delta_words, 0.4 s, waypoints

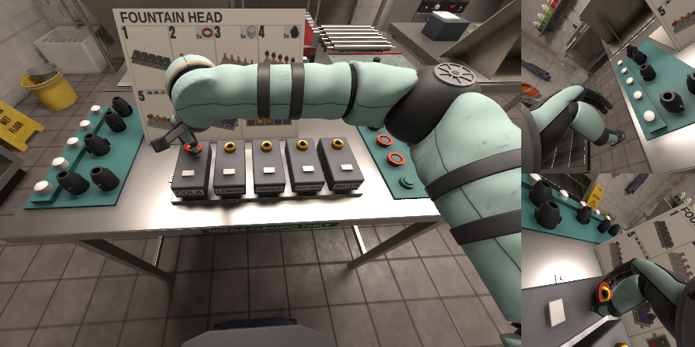R -151 331 316, 0 100 0, -63 0 78, 35, tips 13 15 105, 18 62 106, 4 63 105. L -498 263 209, 0 100 0, 32 0 -95, 42, tips 12 -12 104, 18 -67 105, 4 -67 105. Base. Head -3 37. Camera 404, 1 81 59, 100 -2 0

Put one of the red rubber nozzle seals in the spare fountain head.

R down 1 open 8t500495500i500506500m500506500 L right 0t500500500i500500500 B500500500
